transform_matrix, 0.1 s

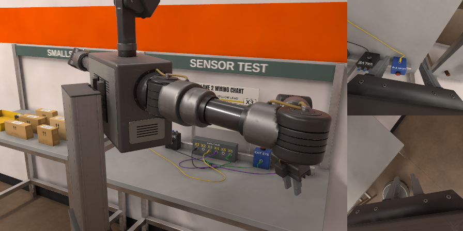R 426 -418 264, 34 6 -94, 1 -100 -6, 28. L 275 620 185, 24 24 -94, -58 81 6, 80. Base. Camera -298 -1028 760, 43 85 -29, 89 -45 1
right matrix: 0.942 0.009 0.336 0.426 -0.014 -0.998 0.064 -0.418 0.336 -0.065 -0.940 0.264; gripper: 0.028
left matrix: -0.776 -0.585 0.237 0.275 -0.535 0.809 0.244 0.620 -0.334 0.063 -0.940 0.185; gripper: 0.080
base: 0.000 0.000 0.000

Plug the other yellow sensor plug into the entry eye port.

right matrix: 0.942 0.009 0.336 0.426 -0.014 -0.998 0.064 -0.418 0.336 -0.065 -0.940 0.263
left matrix: -0.782 -0.583 0.219 0.256 -0.533 0.809 0.249 0.608 -0.322 0.078 -0.943 0.202
